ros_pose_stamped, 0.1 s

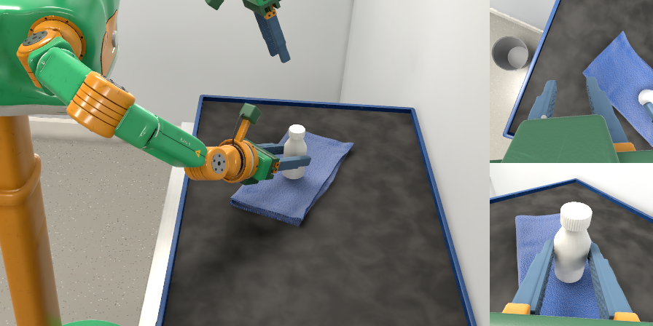R 481 -140 62, 63 69 -36, 74 -67 0, 39. L 446 64 159, 38 1 -93, 45 -88 18, 36. Camera 407 -1184 787, -1 81 -58, 100 4 5
right_pose: {position: {x: 0.4806, y: -0.1400, z: 0.0619}, orientation: {x: -0.755, y: -0.333, z: -0.517, w: 0.228}}
right_gripper: {position: 0.0388}
left_pose: {position: {x: 0.4459, y: 0.0637, z: 0.1588}, orientation: {x: 0.951, y: 0.244, z: 0.186, w: 0.045}}
left_gripper: {position: 0.0358}

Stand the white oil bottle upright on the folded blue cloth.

right_pose: {position: {x: 0.4806, y: -0.1404, z: 0.0568}, orientation: {x: -0.758, y: -0.336, z: -0.512, w: 0.225}}
right_gripper: {position: 0.0003}
left_pose: {position: {x: 0.4458, y: 0.0636, z: 0.1589}, orientation: {x: 0.951, y: 0.244, z: 0.186, w: 0.045}}
